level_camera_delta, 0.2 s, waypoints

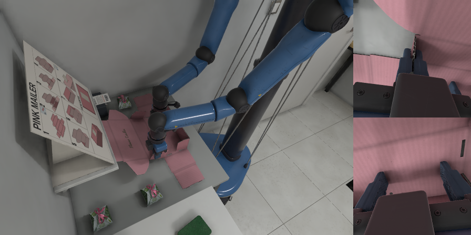R -23 860 707, -1 100 0, -46 0 89, 94. L -24 822 503, -1 100 -1, -46 1 89, 7. Base. Camera 875, 6 75 66, 100 -8 0

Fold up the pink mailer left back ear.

R504515503500501499500 L507491505493501514493 B500500500
